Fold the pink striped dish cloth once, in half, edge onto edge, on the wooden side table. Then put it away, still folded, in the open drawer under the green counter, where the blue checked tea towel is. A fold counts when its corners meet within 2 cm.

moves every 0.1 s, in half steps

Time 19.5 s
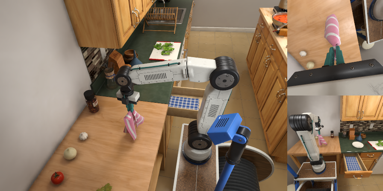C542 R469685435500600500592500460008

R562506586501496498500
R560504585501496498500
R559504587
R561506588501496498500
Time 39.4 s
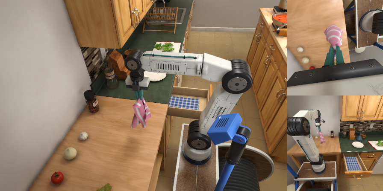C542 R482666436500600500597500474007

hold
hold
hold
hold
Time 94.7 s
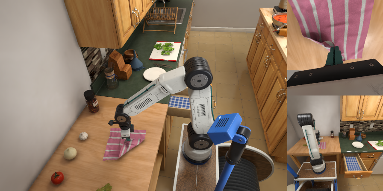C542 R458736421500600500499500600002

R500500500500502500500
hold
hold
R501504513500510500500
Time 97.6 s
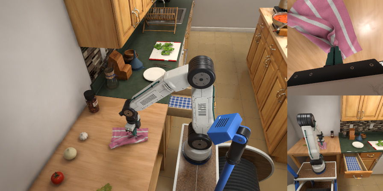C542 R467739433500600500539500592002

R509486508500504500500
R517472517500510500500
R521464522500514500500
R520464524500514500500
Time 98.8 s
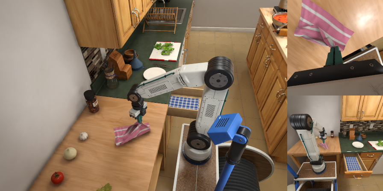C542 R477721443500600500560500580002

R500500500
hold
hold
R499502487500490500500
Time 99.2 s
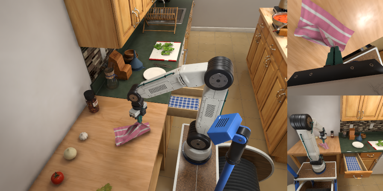C542 R477721443500600500559500581002

R501504474500478500500
R502506465500472500500
R504506462500468500500
R503506461500466500500
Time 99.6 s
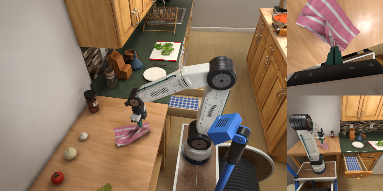C542 R478723435500600501539500592002

R502506462499466502500
R500508461497466501500
R500508461498466499500
R499510463500466500500
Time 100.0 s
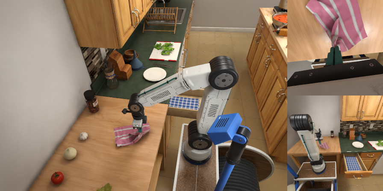C542 R478724426500600500513500599002

R496512463500466500500
R493514464500466500500
R492516465500466500500
R492516465500466500500
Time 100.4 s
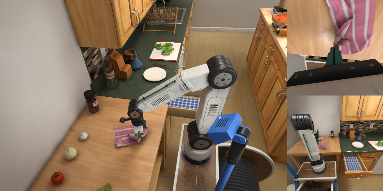C542 R476728418500600500487500599002

R491518467500466500500
R491518467499466502500
R489518466497466501500
R489518466500466500500
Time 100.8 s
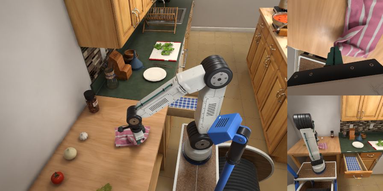C542 R474732411500600500461500592002

R491516467500466500500
R493514471500470500500
R491512477500478500500
R495506487500488500500
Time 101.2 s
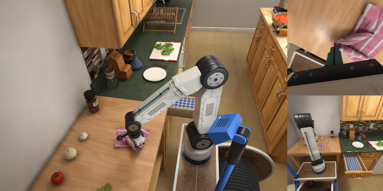C542 R472735405500600501444499583002

hold
hold
hold
R515504489498494499500
R531508476498488499500
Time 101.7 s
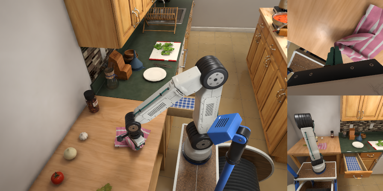C542 R474735404500600500442500581002

R540508470499484502500
R540508470499484502500
R536506472498488499500
R529506479498490499500
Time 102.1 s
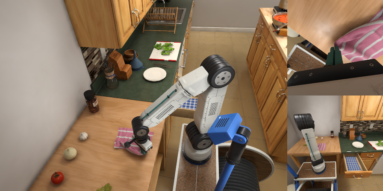C542 R482737397500600500433500574002

R515504489500494500500
hold
R501500498
hold
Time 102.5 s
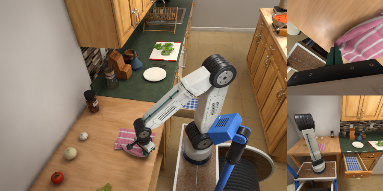C542 R484738396500600500431500573002

hold
hold
R495480507500502500500
R491460513500506500500
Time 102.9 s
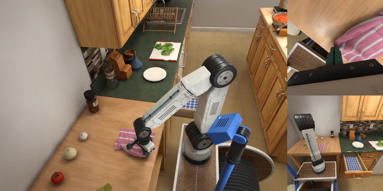C542 R484736396500600500432500573002

R489448516500510500500
R486444520501510498500
R483446525501510498500
R481448528500512500500
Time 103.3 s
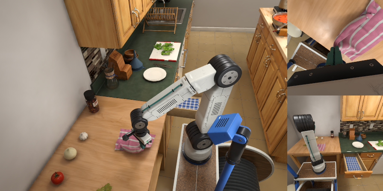C542 R481724401500600500438500578002

R483456525500510500500
R488468518500506500500
R493484510
hold
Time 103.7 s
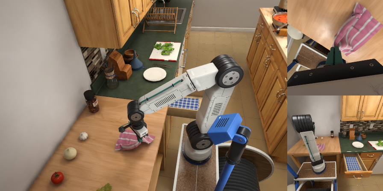C542 R478717405500600499442501581002

hold
hold
hold
hold
hold
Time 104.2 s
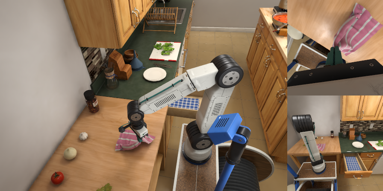C542 R478717405500600499442501581002

R504516483500504500500
R508534467501508498500
R508546457500510500500
R508550452499510502500
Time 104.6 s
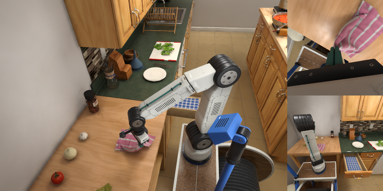C542 R479723399500600500446500584002

R509552455500510500500
R508550460500510500500
R508550467500508500500
R508552471500508500500
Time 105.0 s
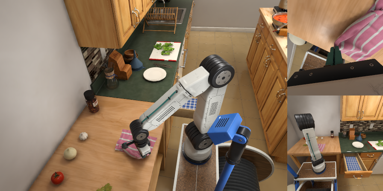C542 R481735390500600501452499588002

R507550473499510502500
R506546477499508502500
R502536489498504499500
R498524503
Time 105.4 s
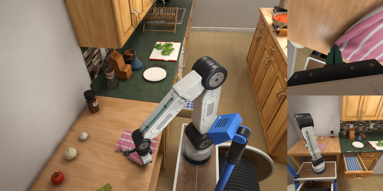C542 R482745385501600501457500590002

R498516511
R499514512500502500538
R498510506
hold
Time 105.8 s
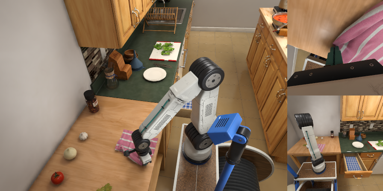C542 R482748387501600500458500591002

hold
hold
hold
hold
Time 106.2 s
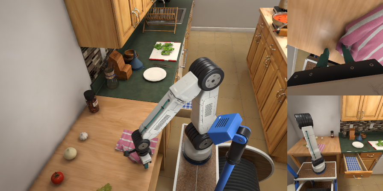C542 R482748387501600500458500591040

hold
hold
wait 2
R500502500
R501502496
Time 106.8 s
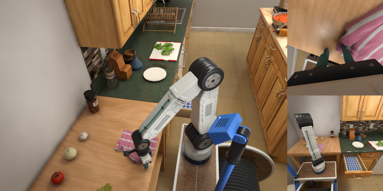C542 R482749387501600500458500591040

R501502488
R501502484
R502500480
R502500480
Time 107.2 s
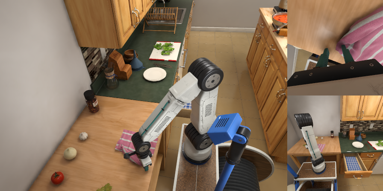C542 R482749383500600501458500591040

R501500481
R501496488
R500490493
R499470497
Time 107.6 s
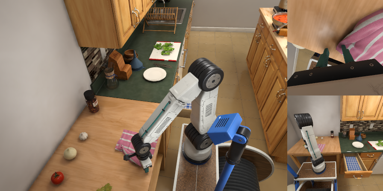C542 R482747381501600500458500591040

R497452501500500500490
R487444515500508500500
R471448531500518500500
R454466546500526500500
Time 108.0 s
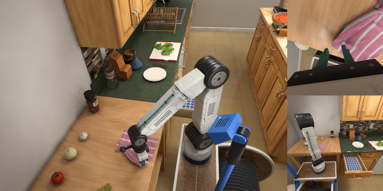C542 R478735386500600500467500594031

R441488557502532501500
R440498563502536501500
R440498563502538501500
R437498563502538501500
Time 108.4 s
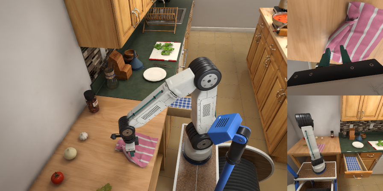C542 R464734399500600500494500600030

R437498563502536501500
R441498561501534503500
R444498556501532503500
R458498544500526500500
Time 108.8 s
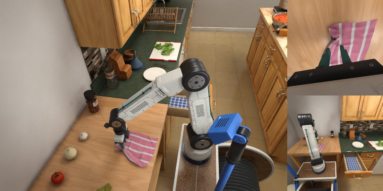C542 R451734412500600500520500598030

R472500530500518500500
R485500514502508501500
hold
hold
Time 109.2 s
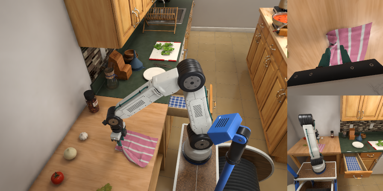C542 R448734415500600500525500597030

hold
R493512517494494501478
R486524534492490502500
R484532540489488502500
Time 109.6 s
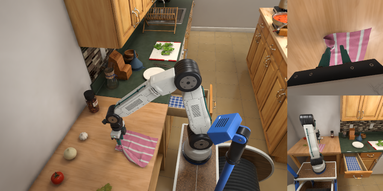C542 R446737420499600496520505598030

R485534536489488502500
R490534525494492501500
R496532512
R499532504
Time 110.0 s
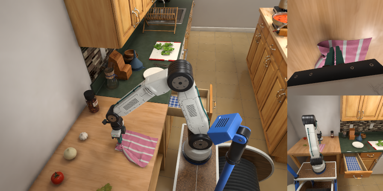C542 R444745424499600491515509598006

R500530500
R500520500
R500510500
R500504500
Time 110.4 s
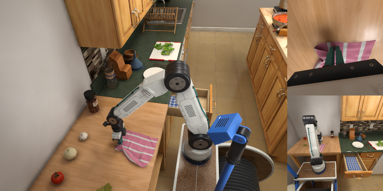C542 R444749424499600492515508598006

hold
hold
R500504500500500500510
R500504500498500499521
R499504494
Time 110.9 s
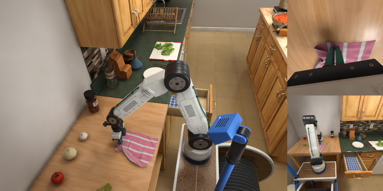C542 R444749424499600491515509598009

R498504489500500500532
R499504487
R499506487500500500511
R499506487
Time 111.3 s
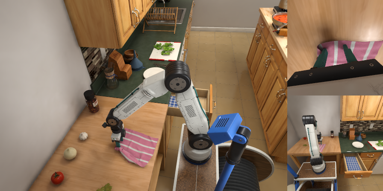C542 R444748422499600492515508598050

R499506487501500498510
R499506484503500499500
R497506486
R497504486
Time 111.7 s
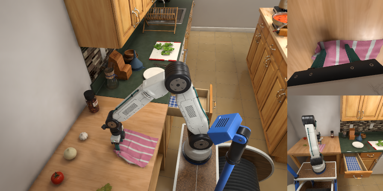C542 R443748419499600495516505599060

R499504487
R501504491
R501504496498500499500
hold
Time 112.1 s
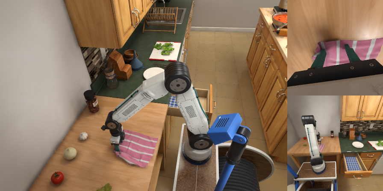C542 R443748418499600495515505599060

hold
hold
R500500500500500500500
hold
hold
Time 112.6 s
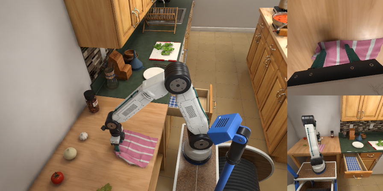C542 R443748418499600495515505599060

hold
R501502498497500501510
R501504498494500501520
R499504494492498502500
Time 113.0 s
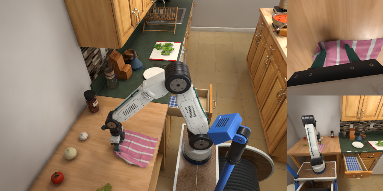C542 R443748418499600493515507599060

R500502490490498500530
R499502487493500500500
R499506487493500500510
R499506487496500499500
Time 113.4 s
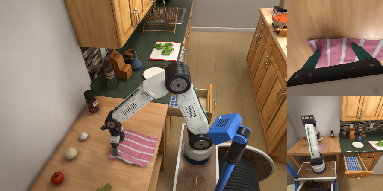C542 R443747415498599489515511598100

R499508487500500500509
R499508484503500499500
R499510487504500498500
R499510487503500499500
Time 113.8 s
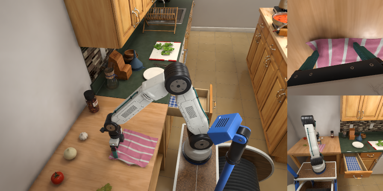C542 R442748413499600494515506599109

R499508487503500499500
hold
hold
hold
R502506497
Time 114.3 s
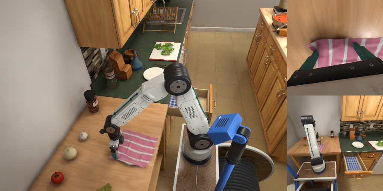C542 R442748412499600496515504599109

R499508497
R484508501
R468508507
R458508512
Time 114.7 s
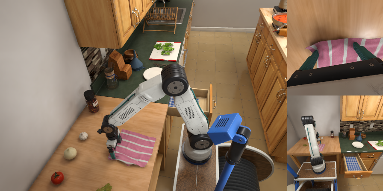C542 R438748413500600497515503599109

R454508514
R451508515
R452508513
R452508513
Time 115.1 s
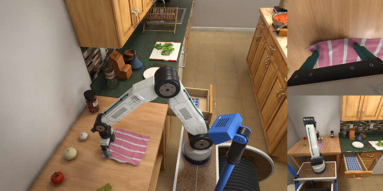C542 R427748416500600497515503599109

R454508514494500501500
R459508513
R466508511
R479504505
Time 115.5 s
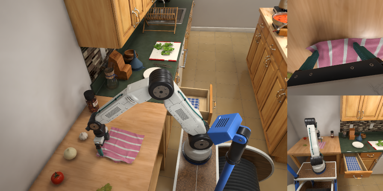C542 R419748419500600496516504599109

R493496500
R498476499
R498454499499500502490
R497446493500508500460
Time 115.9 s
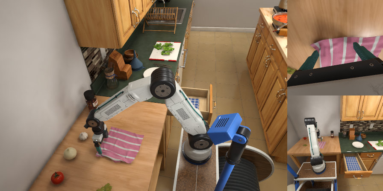C542 R419741418499600495517505598109

R496452485500518500460
R494466484500528500460
R493478485501534498460
R493488485501536498460
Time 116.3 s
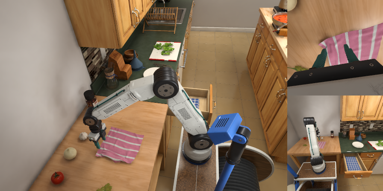C542 R418735415499600496538504592039

R493488485501536498473
R494488484501536498500
R494488481501536498500
R494488481501536498500
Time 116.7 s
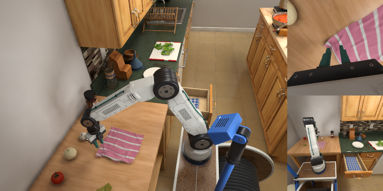C542 R416732411499600497563503578027

R492490483501536498500
R492488483501536498500
R494488481501536498500
R492490483501534498500
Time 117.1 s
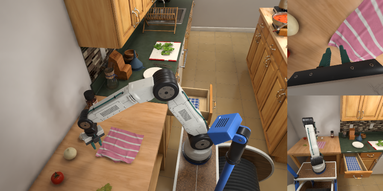C542 R415730407500600498582501557027

R493490485500532500500
R496492488500526500500
R497494491500516500500
R498498496500508500500
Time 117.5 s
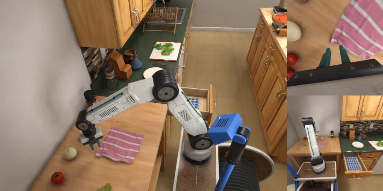C542 R413728405500600499590501543027

hold
hold
R492520494503492495500
R485542487506484492500
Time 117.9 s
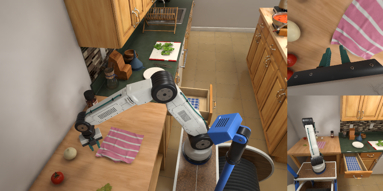C542 R412731404502600500589498546027

R483552486506484492500
R485550490505484493500
R490548493503490495500
R497542498
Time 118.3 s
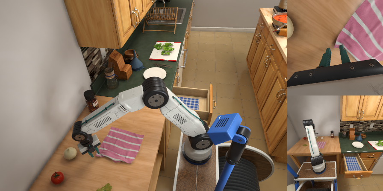C542 R410742402507600504584492554027

R500536500
R500532500
R500518500
hold
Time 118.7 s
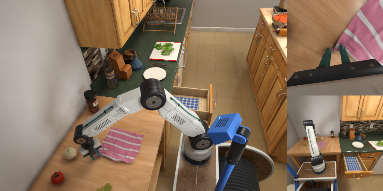C542 R410748402507600504584492553027

R500498500
hold
R500500500
hold
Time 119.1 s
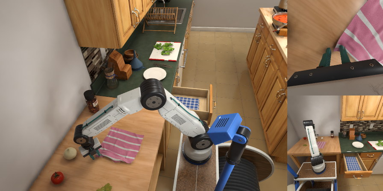C542 R410748402507600504584492553027

R500502500
R500506500
R500508500
R502506501
